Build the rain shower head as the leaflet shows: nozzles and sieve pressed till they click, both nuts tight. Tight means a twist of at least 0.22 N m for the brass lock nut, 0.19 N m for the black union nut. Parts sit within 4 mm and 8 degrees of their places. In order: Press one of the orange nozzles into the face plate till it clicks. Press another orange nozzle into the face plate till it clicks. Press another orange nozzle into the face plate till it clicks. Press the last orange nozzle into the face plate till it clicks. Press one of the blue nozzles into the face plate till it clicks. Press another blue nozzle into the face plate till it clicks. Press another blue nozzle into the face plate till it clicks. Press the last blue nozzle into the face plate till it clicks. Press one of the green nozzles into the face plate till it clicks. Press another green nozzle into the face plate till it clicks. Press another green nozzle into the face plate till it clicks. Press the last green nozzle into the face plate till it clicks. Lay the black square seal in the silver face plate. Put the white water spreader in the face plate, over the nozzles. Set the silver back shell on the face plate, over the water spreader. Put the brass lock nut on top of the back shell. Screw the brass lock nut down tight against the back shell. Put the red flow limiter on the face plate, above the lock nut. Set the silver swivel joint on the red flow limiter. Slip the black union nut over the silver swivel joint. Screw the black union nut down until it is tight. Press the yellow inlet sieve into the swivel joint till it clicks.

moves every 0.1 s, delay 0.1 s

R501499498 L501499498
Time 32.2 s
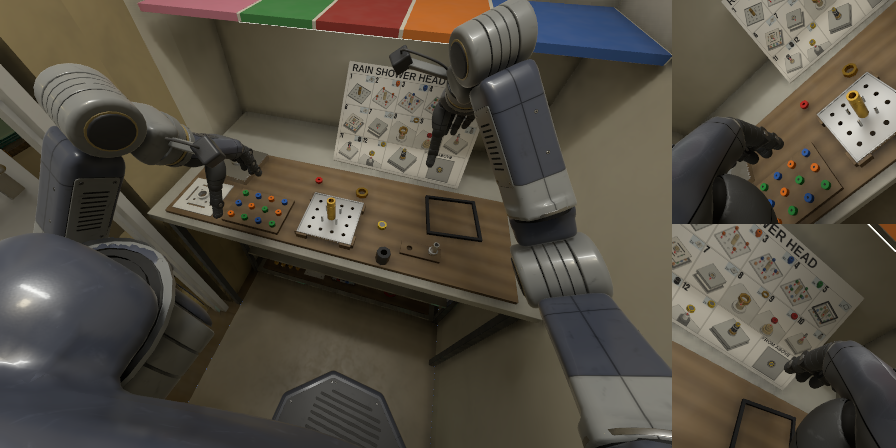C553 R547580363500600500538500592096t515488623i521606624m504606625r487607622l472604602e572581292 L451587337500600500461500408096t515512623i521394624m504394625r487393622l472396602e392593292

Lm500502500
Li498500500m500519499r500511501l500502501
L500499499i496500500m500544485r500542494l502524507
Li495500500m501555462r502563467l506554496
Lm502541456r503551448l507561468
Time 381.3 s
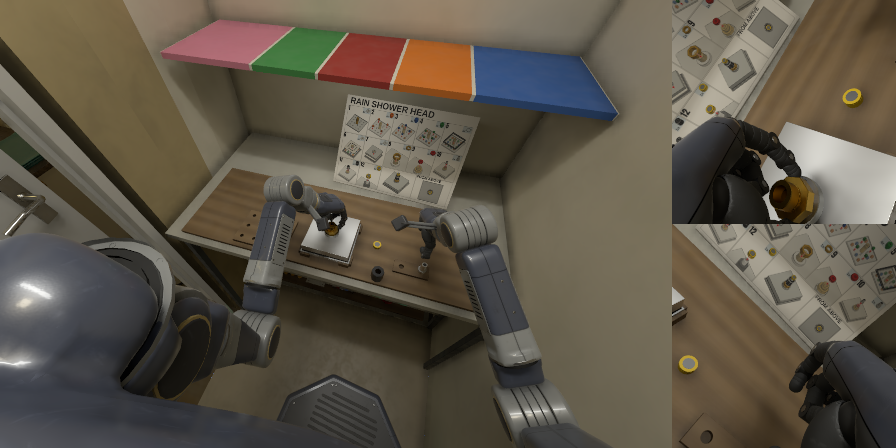C553 R551641344501600500514500599032t516514608i516579609m506544574r490540566l479539560e573628255 L494656367500600500421500439013t501474624i528435625m507456574r490459566l479460559e458635285

Lt495501500i504499500
Lt495503500i505496500
Lt498505500i502495500
Lt506507500i495493500
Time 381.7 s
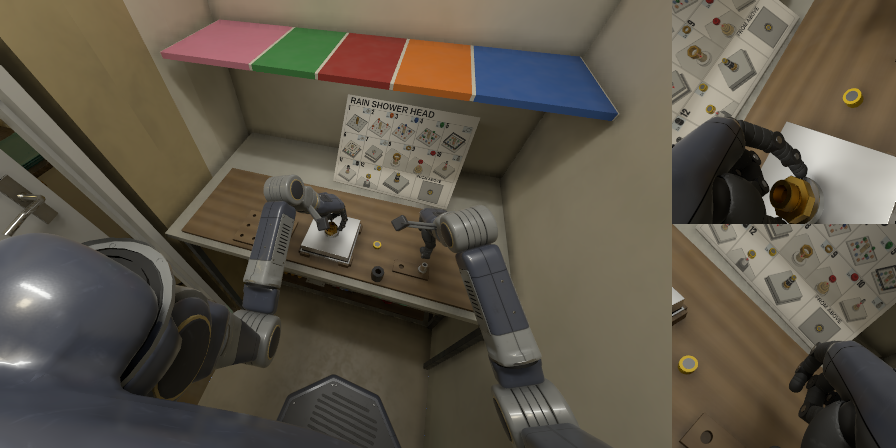C553 R551641345501600500514500599032t516514608i516579609m506544574r490540566l479539560e573628255 L494656367500600500421500439012t495473624i534436625m507456574r490459566l479460559e458635285

Lt514509500i487492500
Lt518508500i483493500
Lt514504500i487497500
L500500499t508496499i493504499
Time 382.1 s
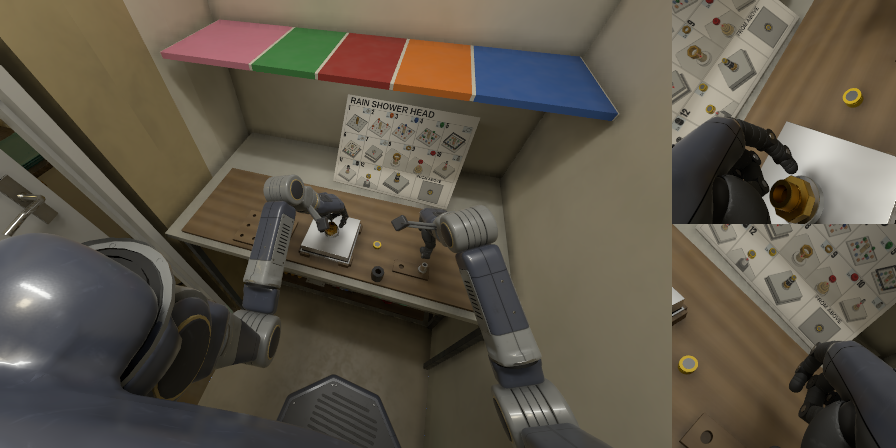C553 R551641344501600500514500599032t516514608i516579609m506544574r490540566l479539560e573628255 L494656367500600500421500439026t507482624i523426625m507456574r490459566l479460559e458635285

Lt503490499i498511499
Lt501487498i500513498
Lt498490498i501510498
Lt497490498i502509498
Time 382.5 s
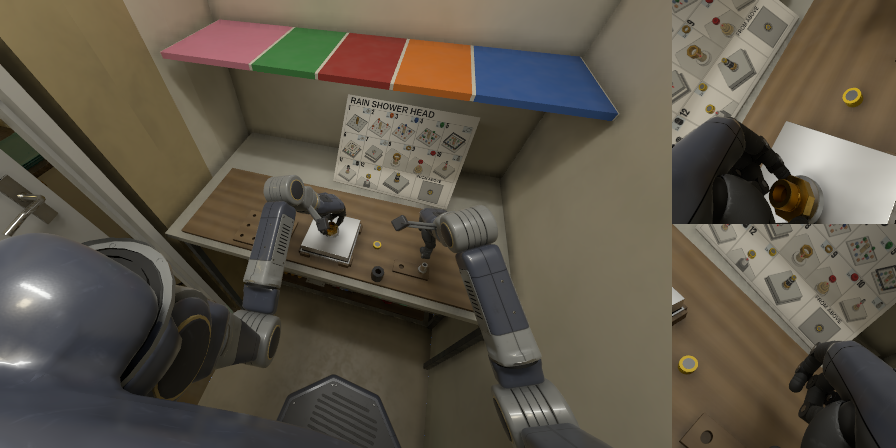C553 R551641344501600500514500599032t516514608i516579609m506544574r490540566l479539560e573628255 L494656367500600500421500439020t515478624i515431625m507456574r490459566l479460559e458635285

Lt496490499i504509498
Lt495489499i506509498
Lt494488499i506510498
Lt494487499i505511498
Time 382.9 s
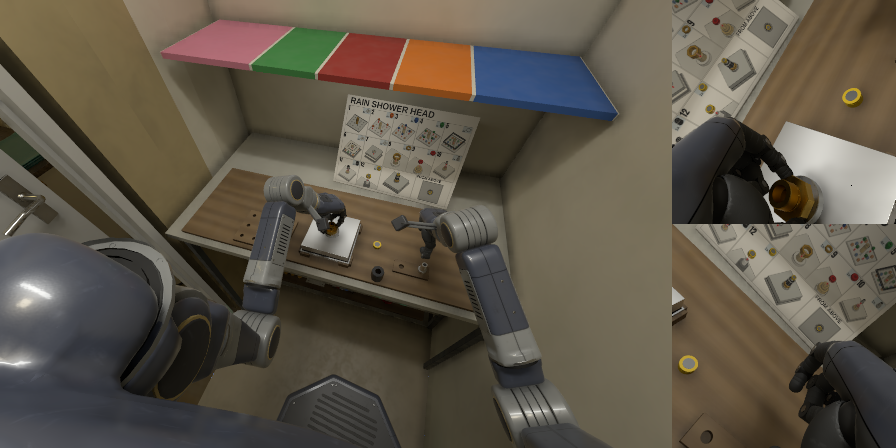C553 R551641345501600500514500599032t516514608i516579609m506544574r490540566l479539560e573628255 L494656367500600500421500439019t510478624i520432625m507456574r490459566l479460559e458635285

Lt495486499i504512498
Lt497486499i503512498
Lt499487499i501512498
Lt496499500i504500500
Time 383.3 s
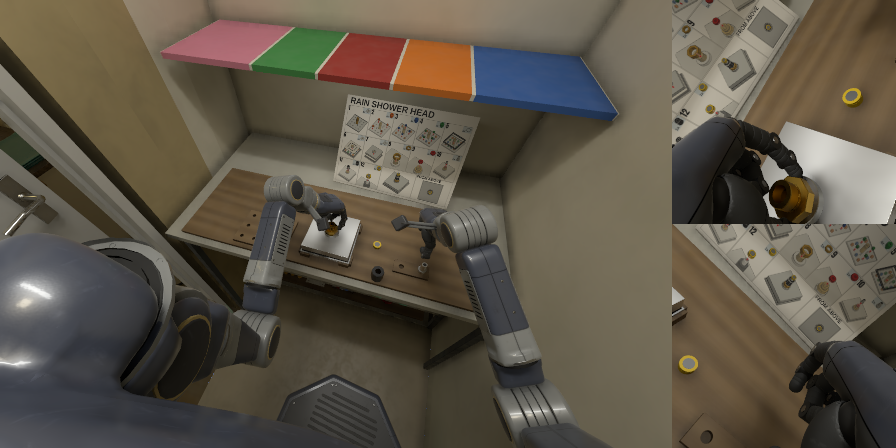C553 R552637341501600500514500599032t516514608i516579609m506544574r490540566l479539560e573624252 L495653364500600500421500439012t500473624i529436625m507456574r490459566l479460559e458632282

Lt495503500i505497500
Lt496504500i503495500
Lt502507500i498493500
Lt510508500i490492500
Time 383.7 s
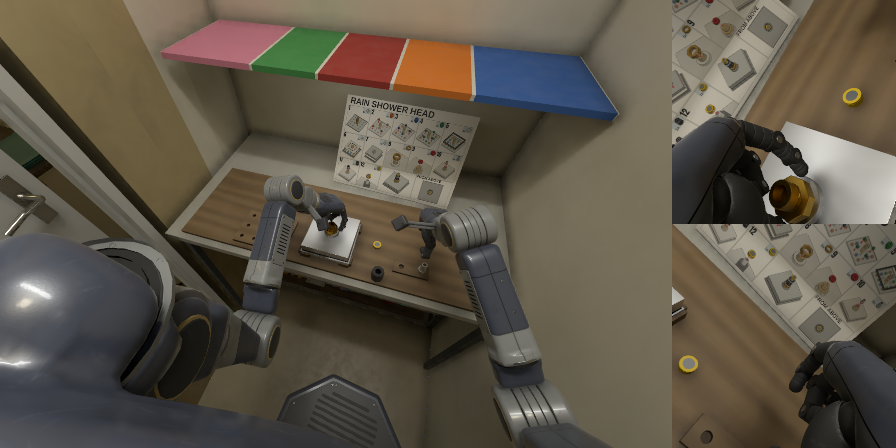C553 R551641345501600500514500599032t516514608i516579609m506544574r490540566l479539560e573628255 L494656367500600500421500439013t494474624i535435625m507456574r490459566l479460559e458635285

Lt517509500i484492500
Lt516506499i484495499
Lt510500499i490501499
Lt505492499i497508499
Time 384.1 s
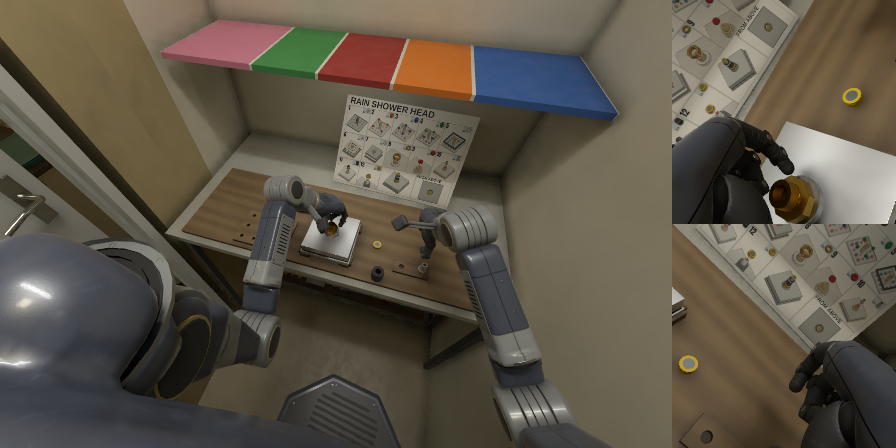C553 R551641344501600500514500599032t516514608i516579609m506544574r490540566l479539560e573628255 L494656367500600500421500439027t510483625i519425625m507456574r490459566l479460559e458635285

Lt502488499i500513499
Lt499489498i502512498
Lt498490498
Lt496490498i503509498
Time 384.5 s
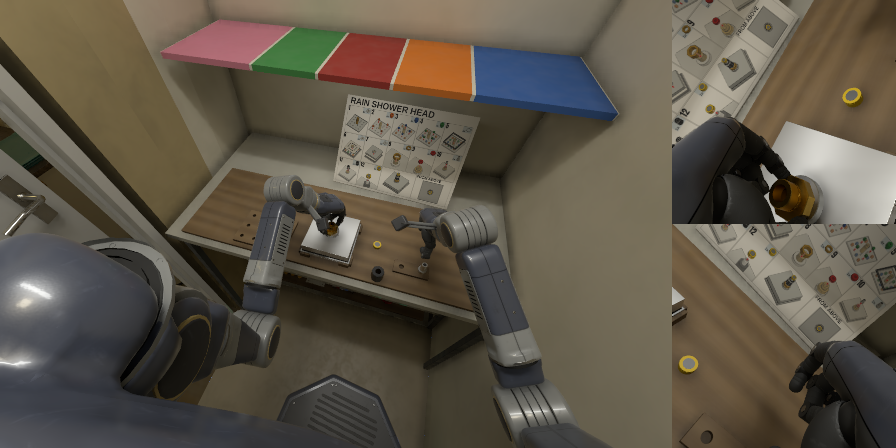C553 R551641344501600500514500599032t516514608i516579609m506544574r490540566l479539560e573628255 L494656367500600500421500439019t514478624i515432625m507456574r490459566l479460559e458635285

Lt495490498i504509498
Lt495488499i506510498
Lt494487499i506511498
Lt495486499i505512498
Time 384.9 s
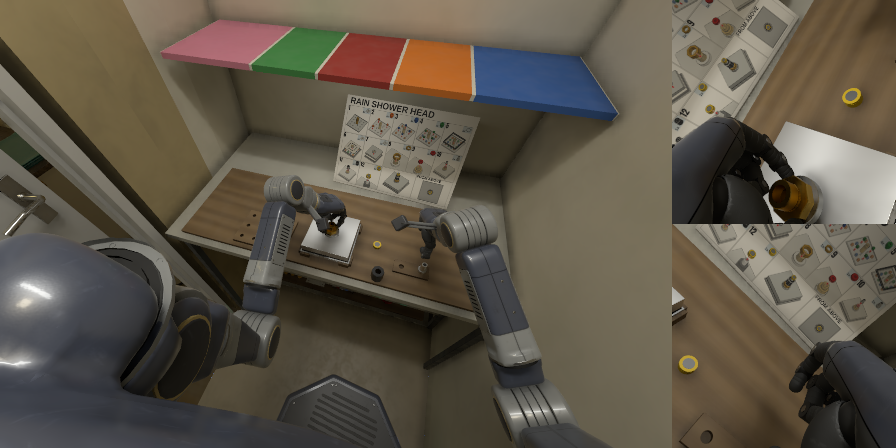C553 R551641344501600500514500599032t516514608i516579609m506544574r490540566l479539560e573628255 L494656367500600500421500439018t509477624i521432625m507456574r490459566l479460559e458635285

Lt496486499i503512498
Lt498487499i501512498
Lt495498500i504502500
Lt495502500i505498500
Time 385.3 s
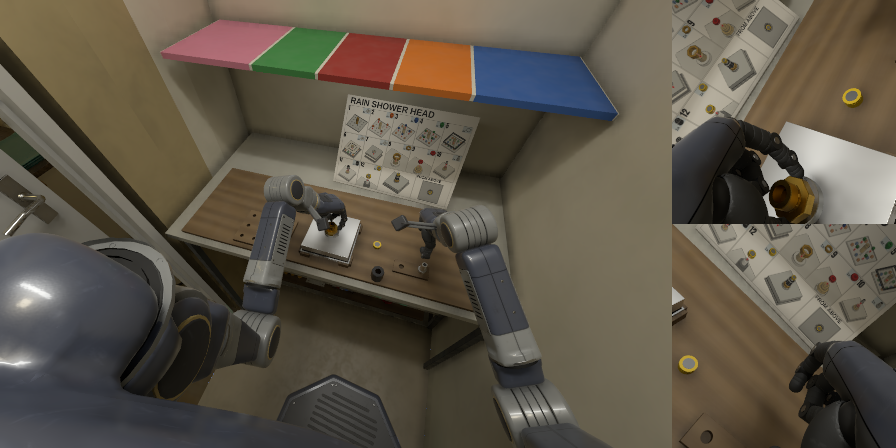C553 R552637341501600500514500599032t516514608i516579609m506544574r490540566l479539560e573624252 L495653364500600500421500439010t499472624i530437625m507456574r490459566l479460559e458632282

Lt496504500i505496500
Lt500505500i501495500
Lt507508500i493492500
Lt515509500i486492500
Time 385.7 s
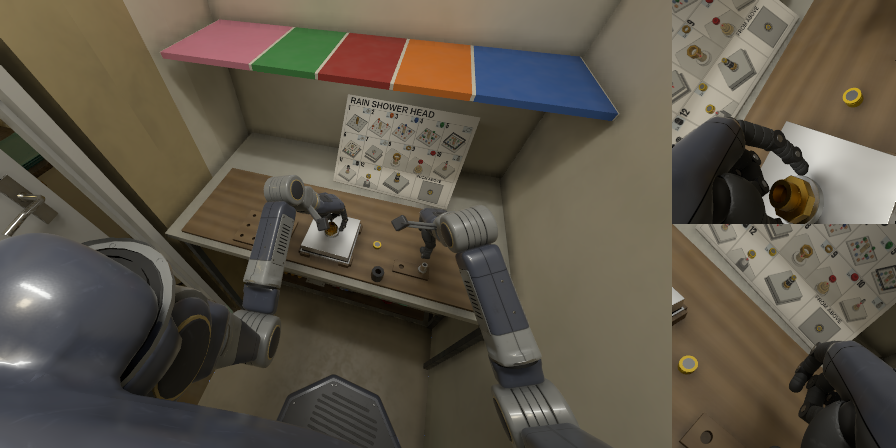C553 R551641344501600500514500599032t516514608i516579609m506544574r490540566l479539560e573628255 L494656367500600500421500439015t494475624i535434625m507456574r490459566l479460559e458635285

Lt517507500i483493500
Lt513502499i488499499
Lt507495499i494506499
Lt503489498i499511498
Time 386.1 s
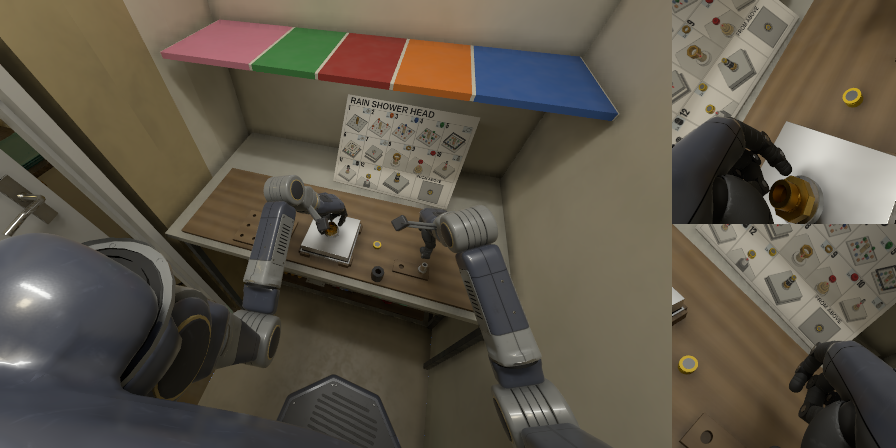C553 R551641344501600500514500599032t516514608i516579609m506544574r490540566l479539560e573628255 L494656367500600500421500439027t512483624i517426625m507456574r490459566l479460559e458635285

Lt501488498i500512498
Lt498490499i501509499
Lt497490499i503509499
Lt495490499i504509498
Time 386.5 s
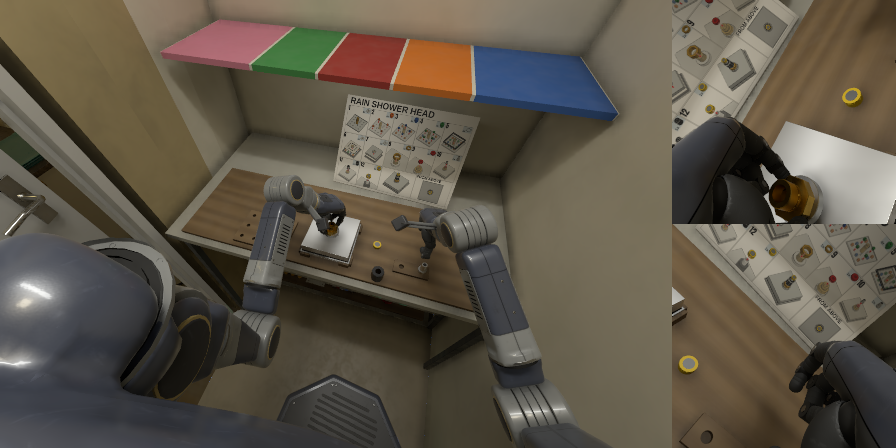C553 R551641344501600500514500599032t516514608i516579609m506544574r490540566l479539560e573628255 L494656367500600500421500439019t514478624i516432625m507456574r490459566l479460559e458635285

Lt494489499i505510498
Lt494488498i506511497
Lt495487499i506511498
Lt496486499i505512498
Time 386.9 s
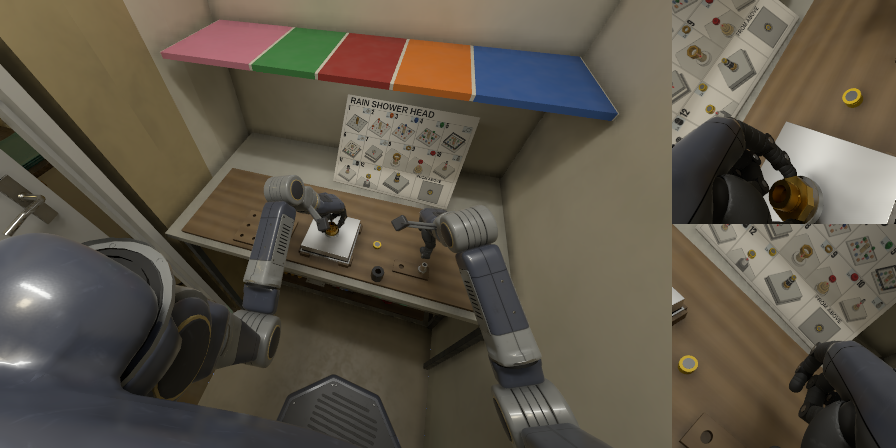C553 R552637341501600500514500599032t516514608i516579609m506544574r490540566l479539560e573624252 L495653364500600500421500439017t506476624i524433625m507456574r490459566l479460559e458632282

Lt497486499i502512498
Lt499487499
Lt495500500i503499500
Lt495503500i505496500
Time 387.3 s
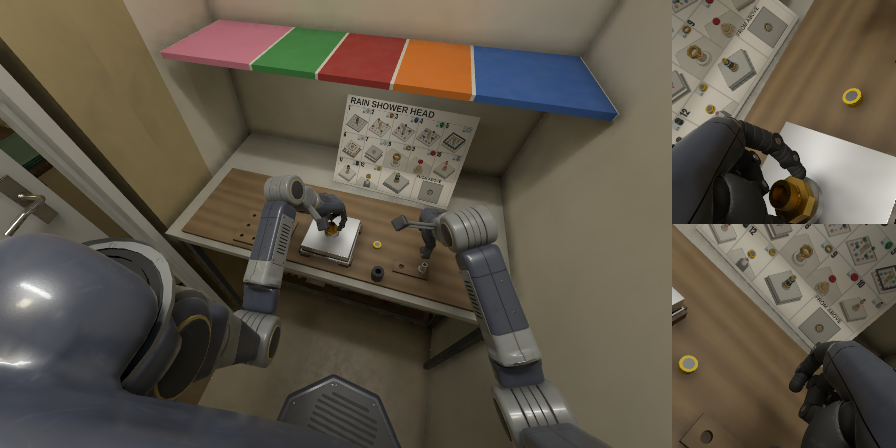C553 R552637341501600500514500599032t516514608i516579609m506544574r490540566l479539560e573624252 L495653364500600500421500439009t498471624i531438625m507456574r490459566l479460559e458632282

Lt497505500i504495500
L499500499t503507500i497493500
Lt512509500i488492500
Lt517509500i483493500
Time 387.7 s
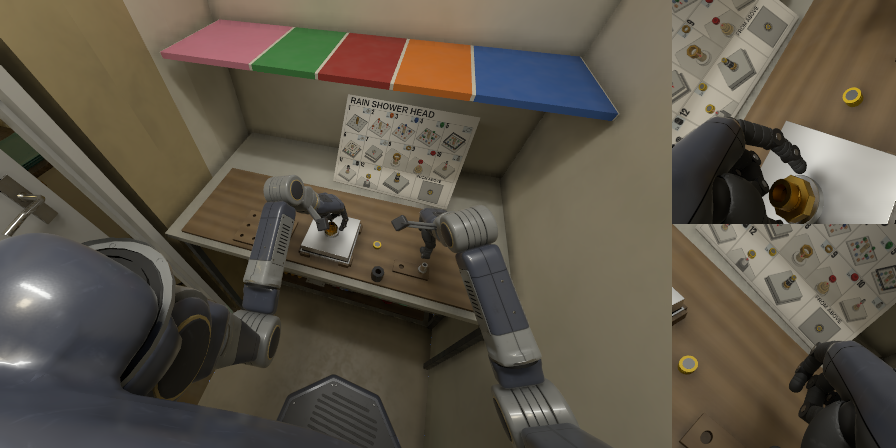C553 R551641344501600500514500599032t516514608i516579609m506544574r490540566l479539560e573628255 L494656367500600500421500439016t495476624i534432625m507456574r490459566l479460559e458635285

Lt515505500i485497500
Lt509498499i492503499
Lt504491499i498509499
Lt502487498i501512498
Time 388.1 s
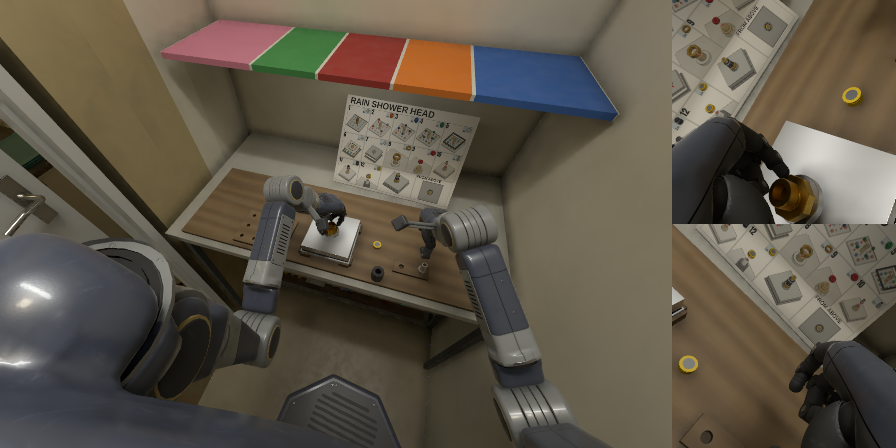C553 R551641344501600500514500599032t516514608i516579609m506544574r490540566l479539560e573628255 L494656367500600500421500439024t514481624i515428625m507456574r490459566l479460559e458635285

Lt498490498i501510498
Lt498491498i502509498
Lt496491498i503509498
Lt495490499i505510498
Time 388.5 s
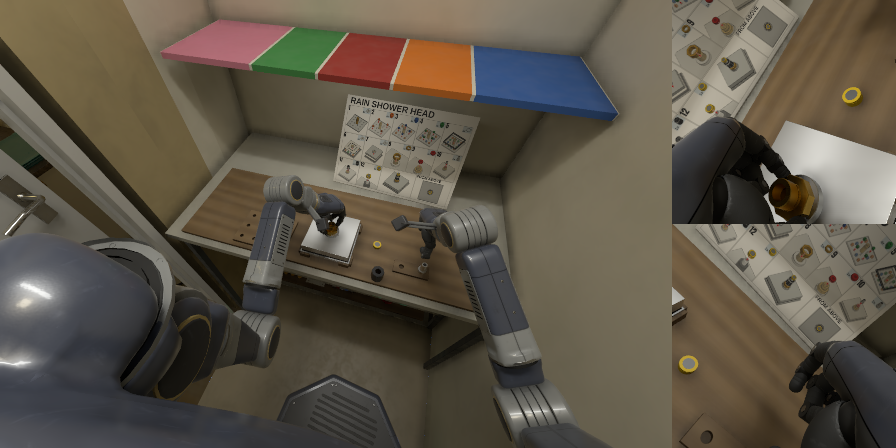C553 R551641344501600500514500599032t516514608i516579609m506544574r490540566l479539560e573628255 L494656367500600500421500439019t513478624i516431625m507456574r490459566l479460559e458635285

Lt494489499i506511498
Lt494488499i506512498
Lt495487499i505512498
Lt497486499i503512498
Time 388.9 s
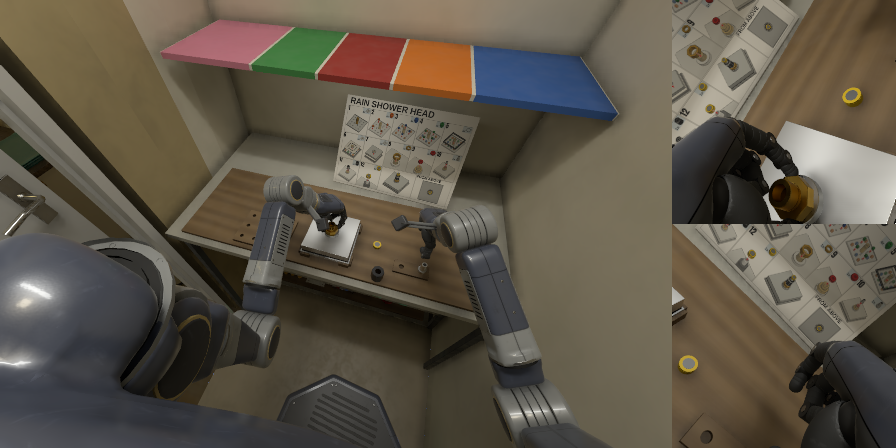C553 R551641344501600500514500599032t516514608i516579609m506544574r490540566l479539560e573628255 L494656367500600500421500439015t504475624i526434625m507456574r490459566l479460559e458635285

Lt499487499i501512497
L500500499t495499500i503501500
Lt494503500i504498500
Lt496505500i504496500
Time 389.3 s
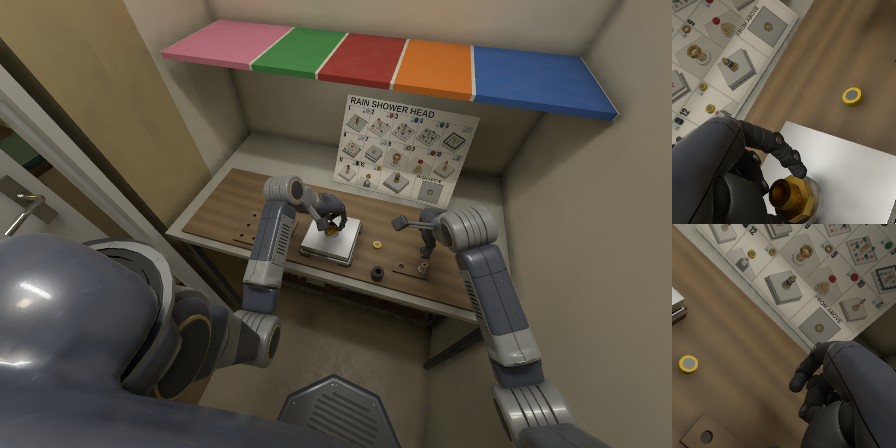C553 R551641345501600500514500599032t516514608i516579609m506544574r490540566l479539560e573628255 L494656367500600500421500439010t497471624i532437625m507456574r490459566l479460559e458635285

Lt501506500i500494500
Lt509508500i492492500
Lt516509500i485492500
Lt517507500i483494500
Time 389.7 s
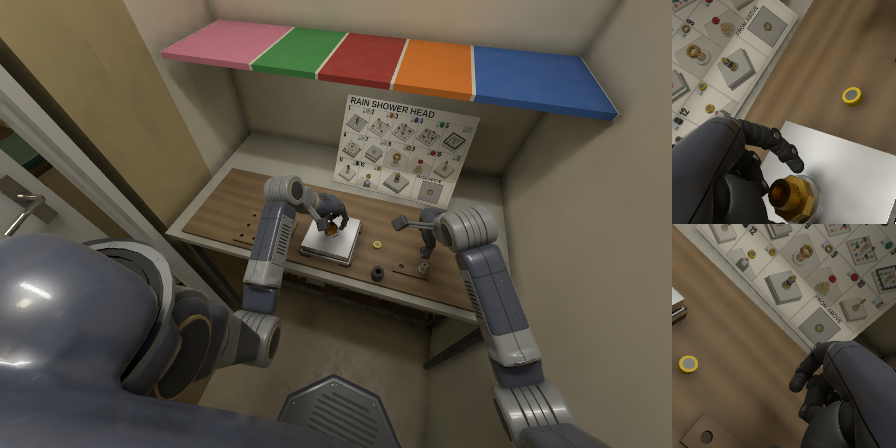C553 R551641344501600500514500599032t516514608i516579609m506544574r490540566l479539560e573628255 L494656367500600500421500439021t500479624i529429625m507456574r490459566l479460559e458635285

Lt512501500i489500500
Lt505493499i495507499
Lt502488498i500513498
Lt498488498i501512498
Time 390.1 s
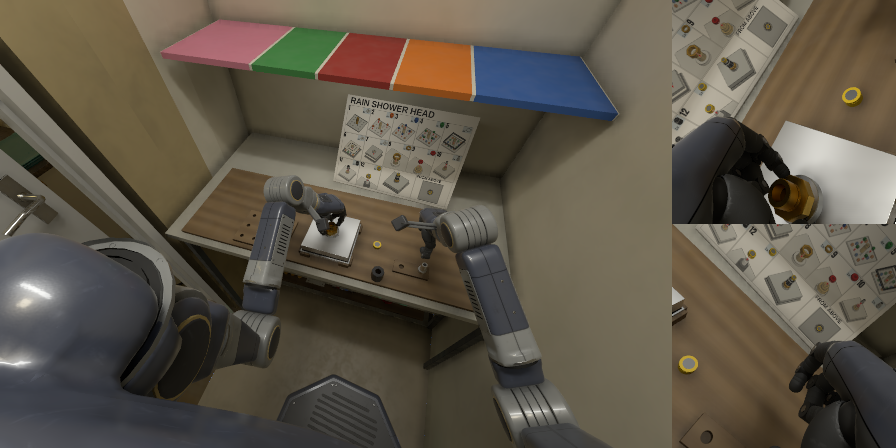C553 R551641344501600500514500599032t516514608i516579609m506544574r490540566l479539560e573628255 L494656367500600500421500439021t514479624i516430625m507456574r490459566l479460559e458635285

Li502509498
Lt497491498i503509498
Lt496490498i504509498
Lt495489499i505510498
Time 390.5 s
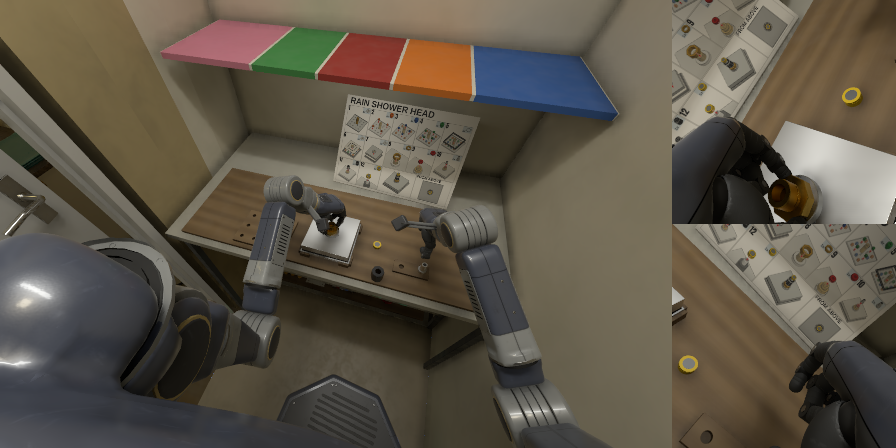C553 R551641344501600500514500599032t516514608i516579609m506544574r490540566l479539560e573628255 L494656367500600500421500439019t512478624i518432625m507456574r490459566l479460559e458635284

Lt494488499i506511498
Lt494487499i505512498
Lt496486499i504512498
Lt498486499i502512498
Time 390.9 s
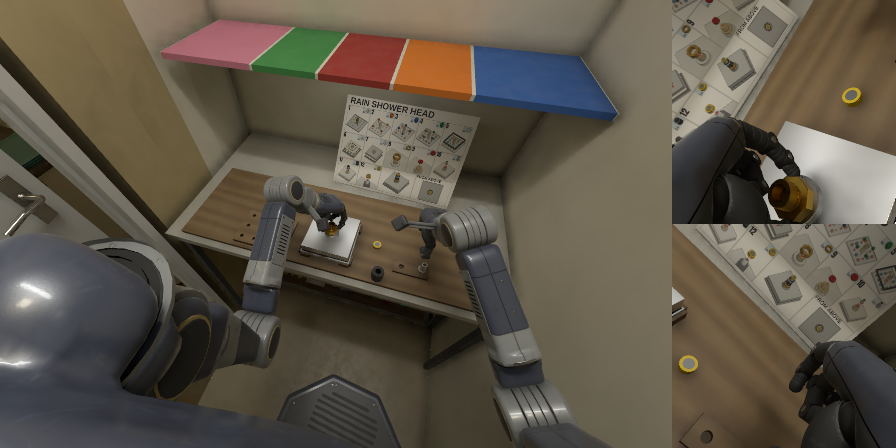C553 R551641344501600500514500599032t516514608i516579609m506544574r490540566l479539560e573628255 L494656367500600500421500439014t503474624i527435625m507456574r490459566l479460559e458635285

Lt495498500i504502500
Lt495501500i504499500
Lt495504500i505497500
Lt498505500i502496500
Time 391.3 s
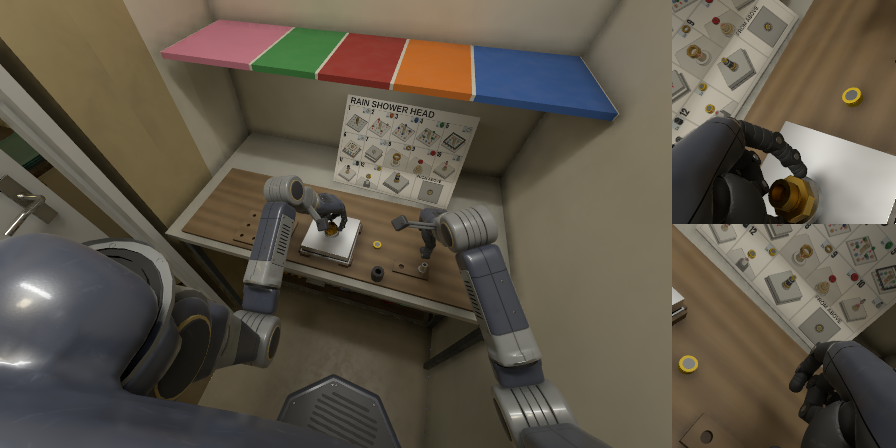C553 R551641345501600500514500599032t516514608i516579609m506544574r490540566l479539560e573628255 L494656367500600500421500439011t496473624i533436625m507456574r490459566l479460559e458635285

Lt505507500i495493500
Lt513508500i486491500
Lt518508500i483493500
Lt514504500i486497500
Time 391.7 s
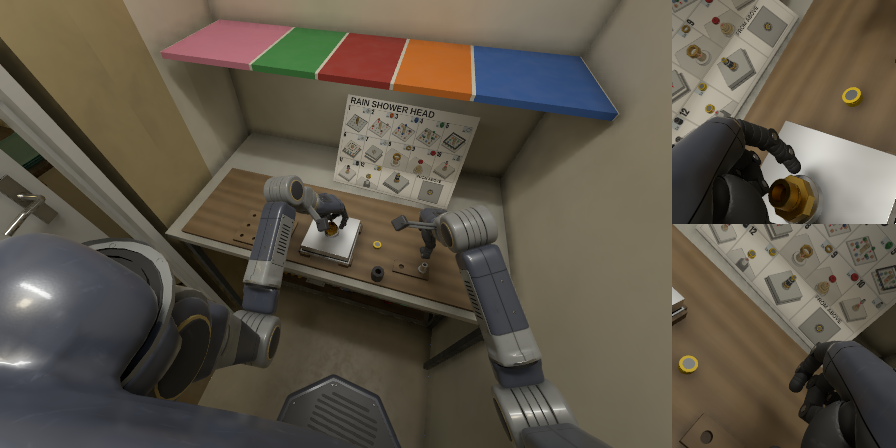C553 R551641344501600500514500599032t516514608i516579609m506544574r490540566l479539560e573628255 L494656367500600500421500439024t503480625i525427626m507456574r490459566l479460559e458635285

Lt508497499i493504499
Lt503490498i498511498
Lt502487498i501513498
Lt498490499
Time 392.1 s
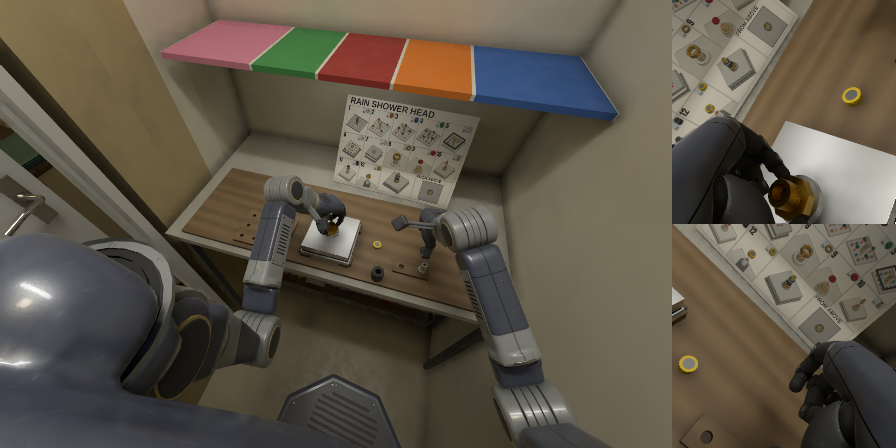C553 R551641344501600500514500599032t516514608i516579609m506544574r490540566l479539560e573628255 L494656367500600500421500439020t514479624i515431625m507456574r490459566l479460559e458635285

Li502509499
Lt496490498i504509498
Lt495489498i506510498
Lt494488498i506511497
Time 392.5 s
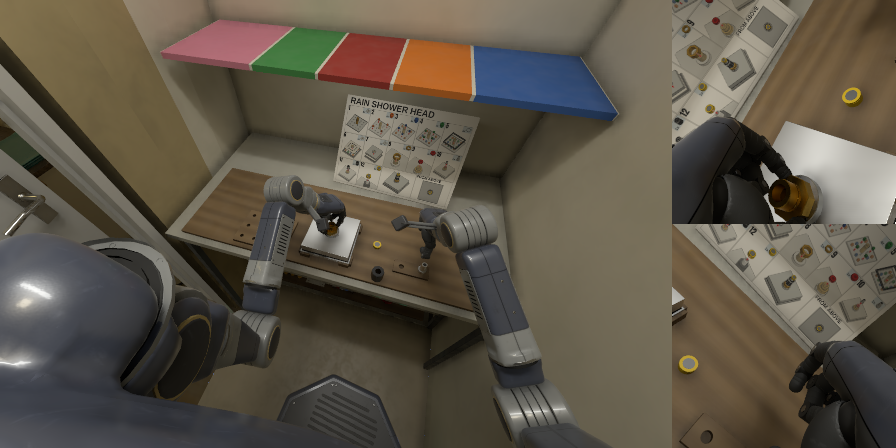C553 R552637341501600500514500599032t516514608i516579609m506544574r490540566l479539560e573624252 L495653364500600500421500439019t511478624i518432625m507456574r490459566l479460559e458632282

Lt494487499i505511498
Lt495486499i504512497
Lt497486499i503512498
Lt499487499i501512498
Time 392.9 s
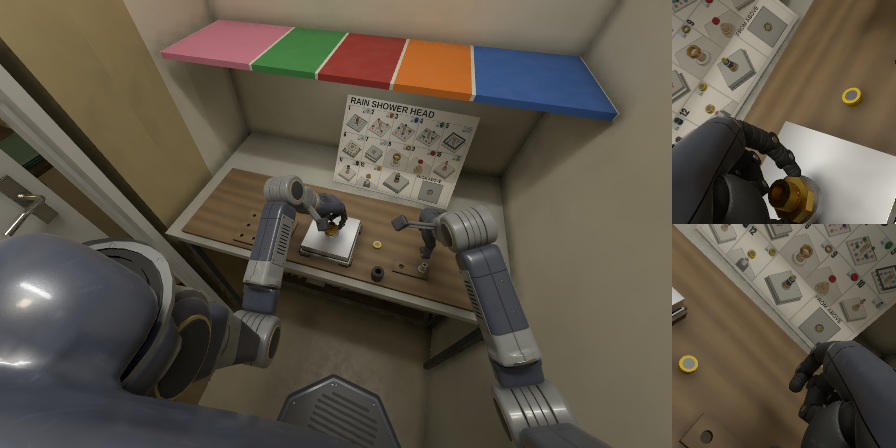C553 R551641345501600500514500599032t516514608i516579609m506544574r490540566l479539560e573628255 L494656367500600500421500439014t502474624i527434625m507456574r490459566l479460559e458635285

Lt496500500i504501500
Lt495503500i505497500
Lt496505500i503496500
L500500499t502507500i498493500
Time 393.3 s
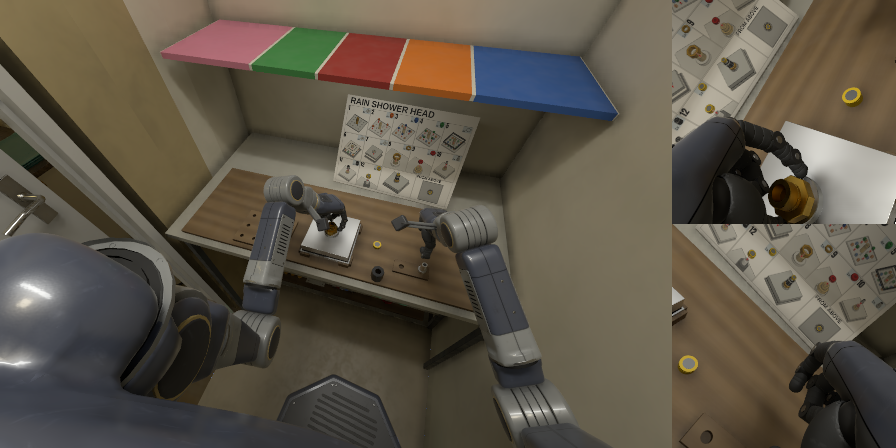C553 R551641345501600500514500599032t516514608i516579609m506544574r490540566l479539560e573628255 L494656367500600500421500439012t495473624i534436625m507456574r490459566l479460559e458635285

Lt510509500i490492500
Lt517509500i484492500
Lt516506500i484495500
Lt510499500i490501500
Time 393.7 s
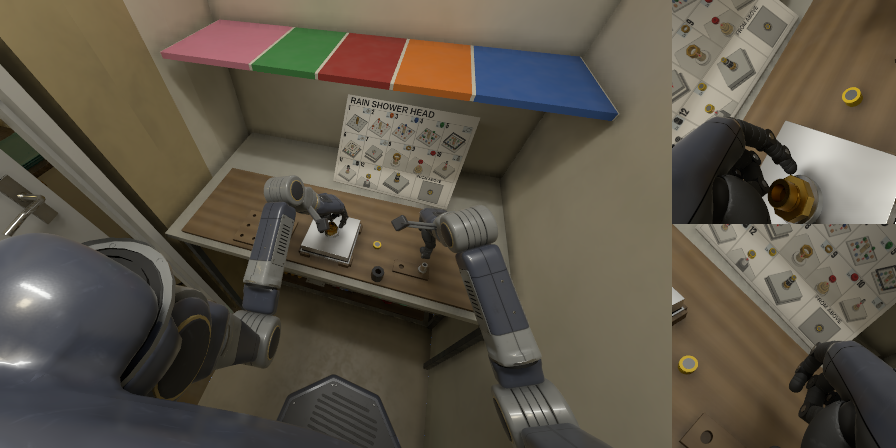C553 R551641344501600500514500599032t516514608i516579609m506544574r490540566l479539560e573628255 L494656367500600500421500439026t507482624i522426625m507456574r490459566l479460559e458635284

Lt505492499i497508499
Lt502487498i500513498
Lt499489498i502512498
Lt498490498
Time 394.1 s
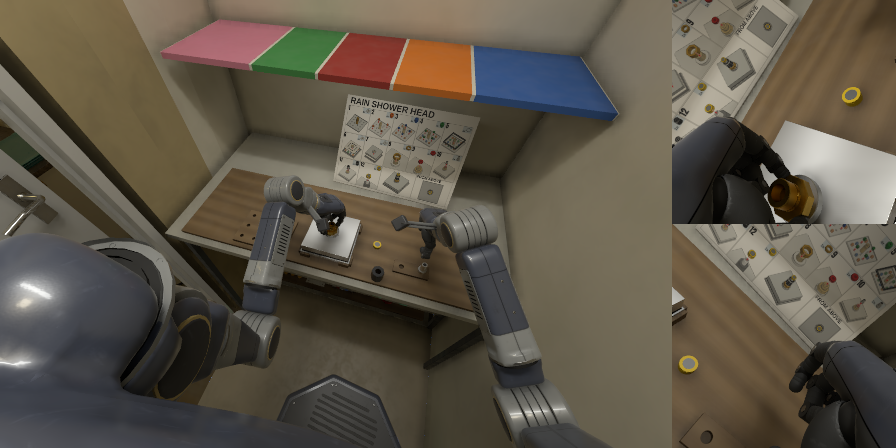C553 R551641344501600500514500599032t516514608i516579609m506544574r490540566l479539560e573628255 L494657367500600500421500439020t514478624i515431625m507456574r490459566l479460559e458635284

Lt496490498i503509498
Lt495490499i504509498
Lt495489499i506510498
Lt494487499i506511498
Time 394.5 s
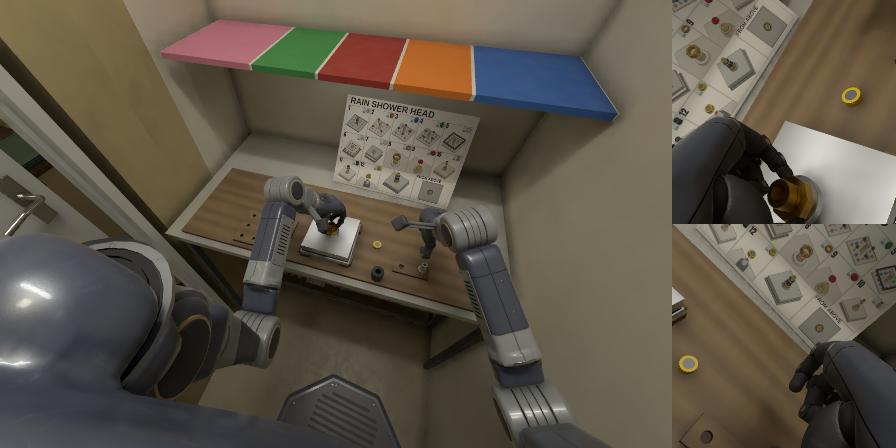C553 R551641344501600500514500599032t516514608i516579609m506544574r490540566l479539560e573628255 L494656367500600500421500439019t510478624i519432625m507456574r490459566l479460559e458635284

Lt495486499i505512498
Lt496486499i503512498
Lt498487499i501512497
Lt495498500i504502500
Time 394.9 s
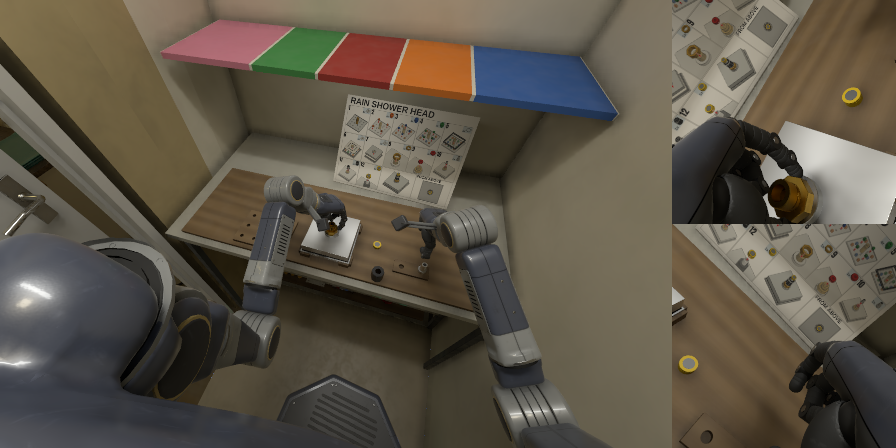C553 R551641345501600500514500599032t516514608i516579609m506544574r490540566l479539560e573628255 L494656367500600500421500439011t500473624i529436625m507456574r490459566l479460559e458635285

Lt495502500i505498500
Lt496504500i505497500
Lt500505500i501495500
Lt507508500i493492500
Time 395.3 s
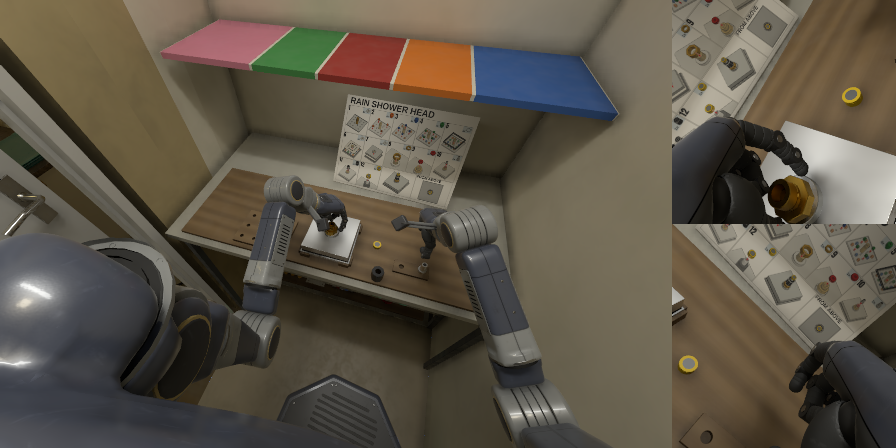C553 R551641344501600500514500599032t516514608i516579609m506544574r490540566l479539560e573628255 L494656367500600500421500439014t494474624i535435625m507456574r490459566l479460559e458635284

Lt514509500i485491500
Lt517507500i483493500
Lt513502499i488499499
Lt507495499i494506499
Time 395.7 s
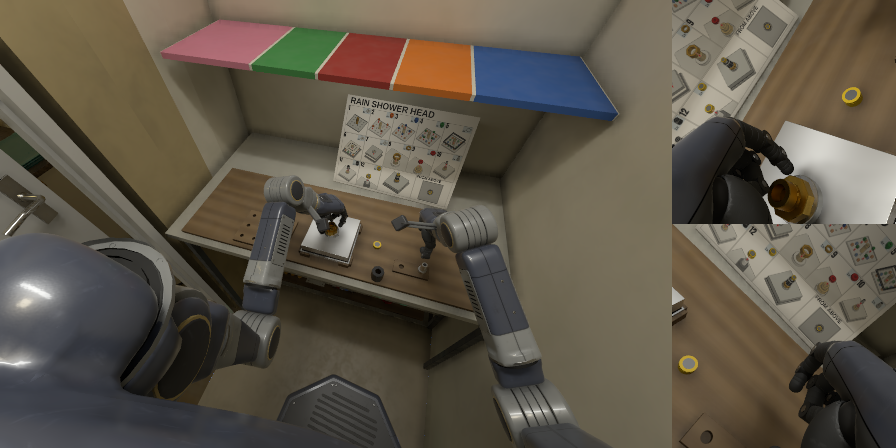C553 R551641344501600500514500599032t516514608i516579609m506544574r490540566l479539560e573628255 L494656367500600500421500439026t508482625i521426625m507456574r490459566l479460559e458635284

Lt503489498i499512498
Lt501488499i500512499
Lt498490499i502509499
Lt497491498i503509498
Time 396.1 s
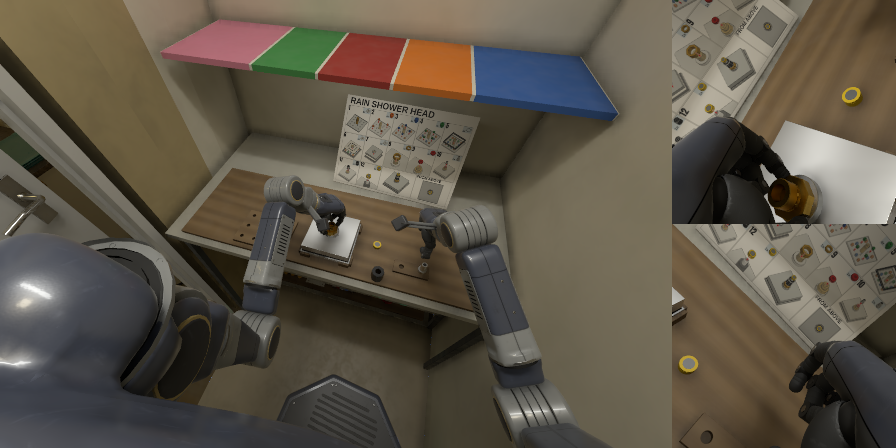C553 R551641344501600500514500599032t516514608i516579609m506544574r490540566l479539560e573628255 L494656367500600500421500439019t514478624i515431625m507456574r490459566l479460559e458635284

Lt496490498i505509498
Lt494489498i505510497
Lt494488499i506511498
Lt494487499i505511498
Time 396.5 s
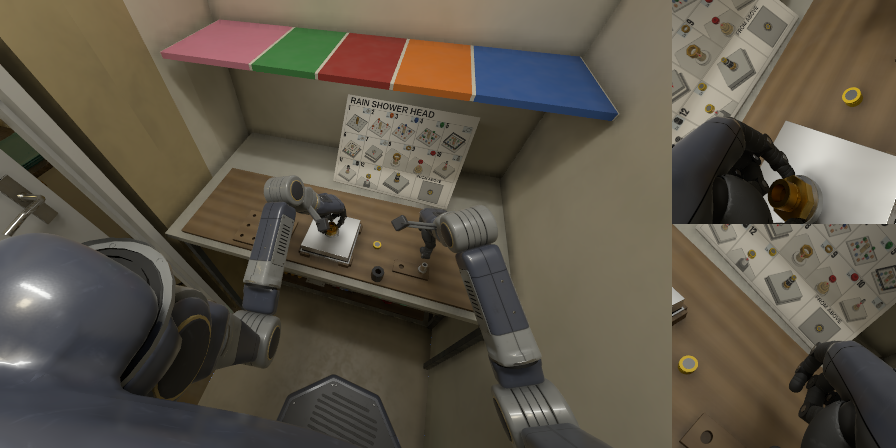C553 R551641344501600500514500599032t516514608i516579609m506544574r490540566l479539560e573628255 L494656367500600500421500439018t508477624i521433625m507456574r490459566l479460559e458635284

Lt496486499i504512498
Lt497486499i502512498
Lt499487499
Lt494500500i504500500
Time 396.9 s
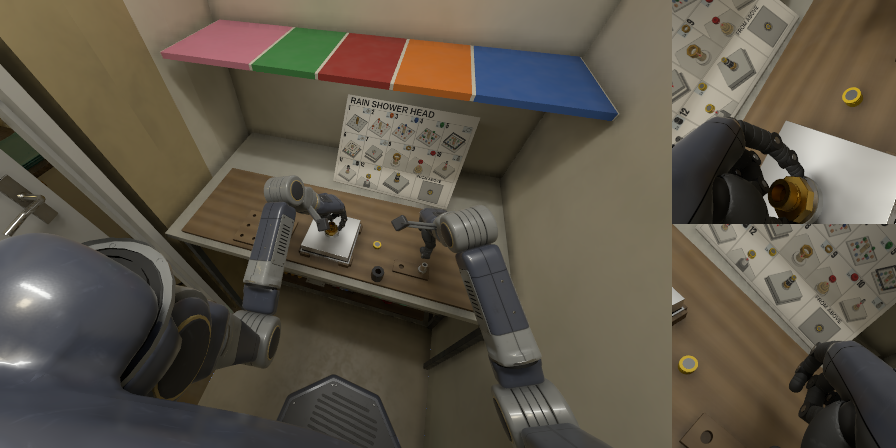C553 R551641345501600500514500599032t516514608i516579609m506544574r490540566l479539560e573628255 L494656367500600500421500439011t500472624i530437625m507456574r490459566l479460559e458635284

L500500499t494503500i505497500
Lt496504500i503496500
Lt504507500i497493500
Lt512508500i489492500
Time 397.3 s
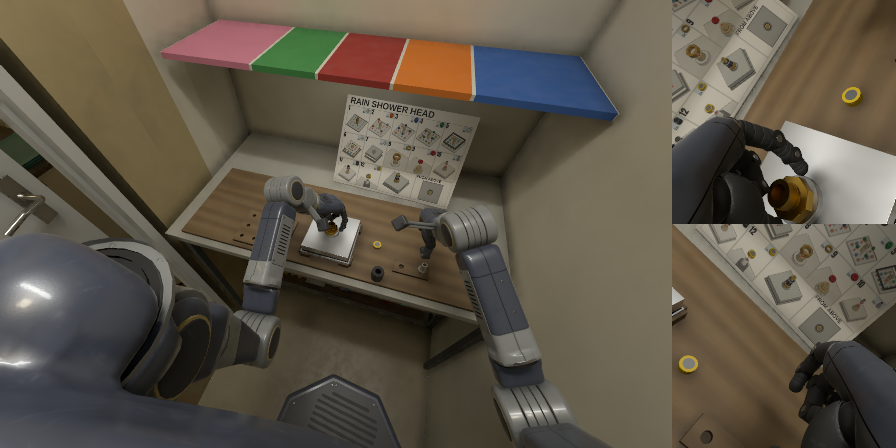C553 R551641344501600500514500599032t516514608i516579609m506544574r490540566l479539560e573628255 L494657367500600500421500439015t494475625i534434625m507456574r490459566l479460559e458635284

Lt517508500i483492500
Lt515504499i486496500
Lt509498499i492503499
Lt504491498i497509498
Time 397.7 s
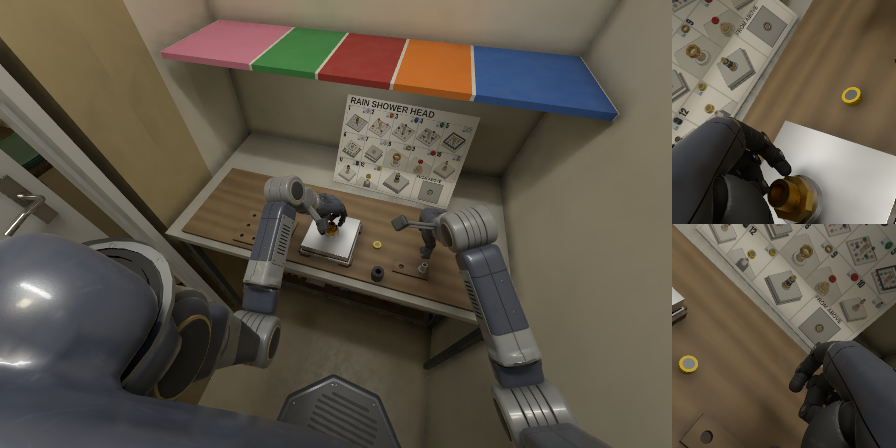C553 R551641344501600500514500599032t516514608i516579609m506544574r490540566l479539560e573628255 L494657367500600500421500439027t513482624i517426625m507456574r490459566l479460559e458635284

Lt502488498i500513498
Lt498489498
Li502509499
Lt496490498i504509498
Lt495489499i506510498
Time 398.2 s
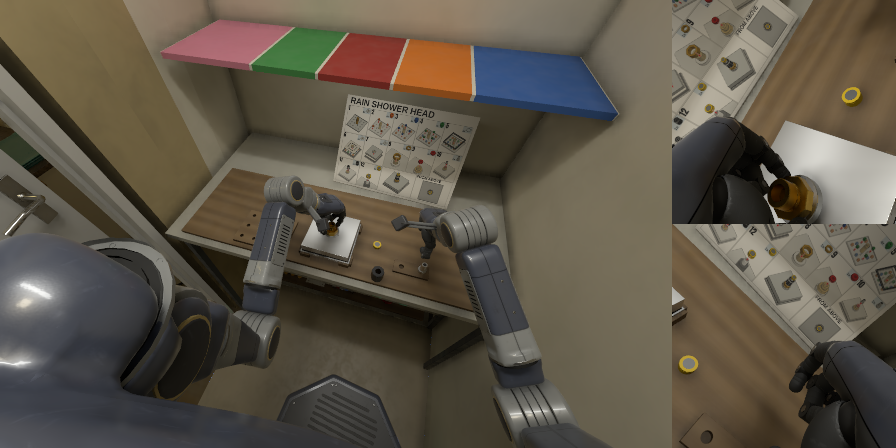C553 R551641344501600500514500599032t516514608i516579609m506544574r490540566l479539560e573628255 L494657367500600500421500439020t514479624i516431625m507456574r490459566l479460559e458635284

Lt493487499i506511498
Lt492486499i506512498
Lt491485498i505513497
Lt493484498i503513497
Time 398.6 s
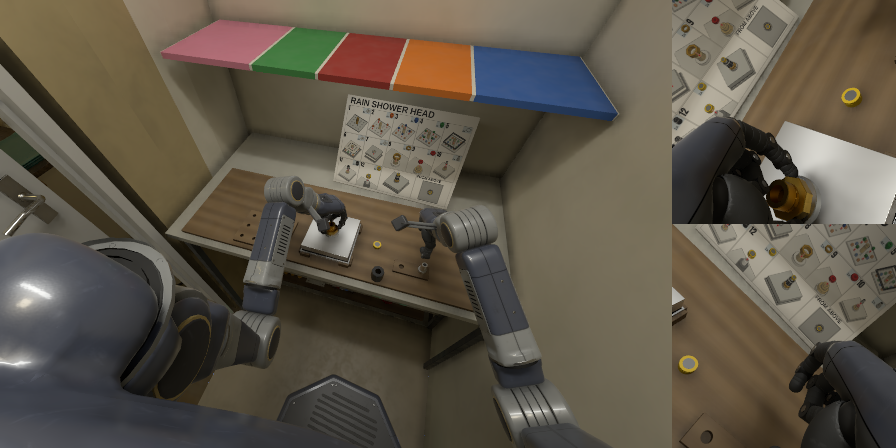C553 R552637341501600500514500599032t516514608i516579609m506544574r490540566l479539560e573624252 L495653364500600500421500439018t509478625i525434625m507456574r490459566l479460559e458632281

Lt494484498i501511498
Lt497488499i500507499
Lt498495500i502502500
Lt494501499i504497500
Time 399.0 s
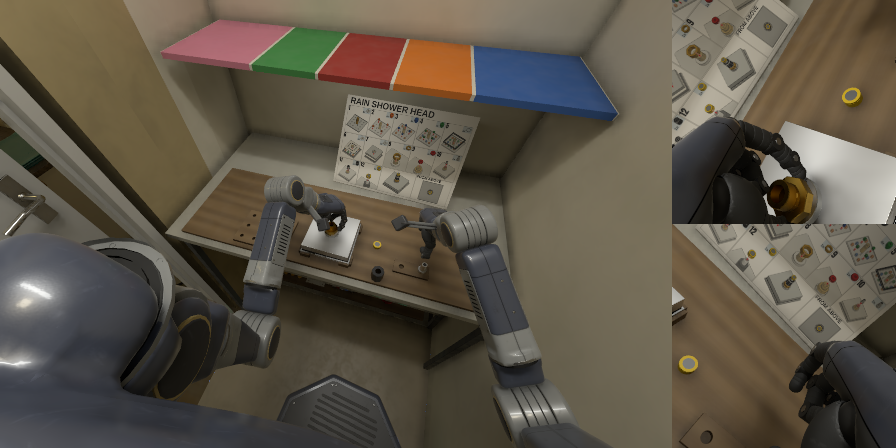C553 R552638341501600500514500599032t516514608i516579609m506544574r490540566l479539560e574624252 L495653364500600500421500439011t499473625i531438625m507456574r490459566l479460559e458632282

Lt494503499i504495500
Lt500506499i498492500
Lt510509500i490491500
Lt517509500i484492500
